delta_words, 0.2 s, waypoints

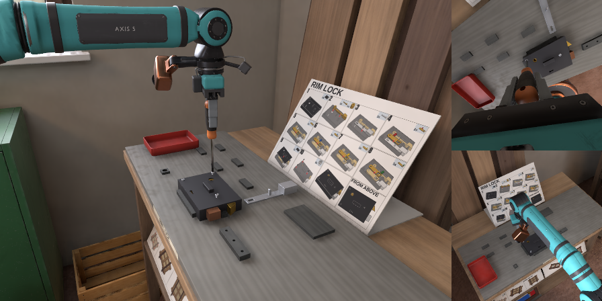R -36 270 797, 1 100 0, 19 0 -98, 33. Camera 478, 0 41 91, 100 0 0

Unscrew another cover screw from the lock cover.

R left 1 up 6 cw 5 close 10
